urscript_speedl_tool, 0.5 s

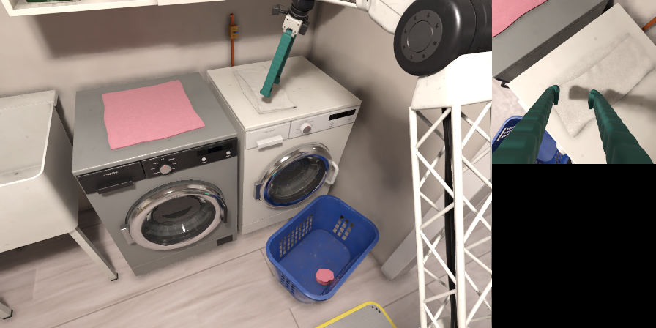R 121 568 1070, -19 95 23, 43 -13 89, 78. Camera 1518, 2 70 71, 100 -3 0

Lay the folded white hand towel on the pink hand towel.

speedl(in_tool([-0.041, -0.005, 0.003, 0.15, -0.14, -0.65]), a=5)
rq_move(150)
